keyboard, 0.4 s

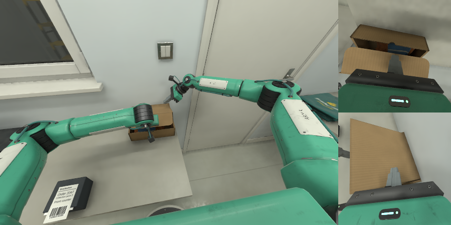R -24 456 589, -70 72 3, -6 -10 99, 0. L -115 489 414, -8 87 49, -99 -1 -16, 0. Base. Camera 645, 0 69 73, 100 0 0

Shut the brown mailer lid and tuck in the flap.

R> r4 s7 z3 L> f1 w2 z2
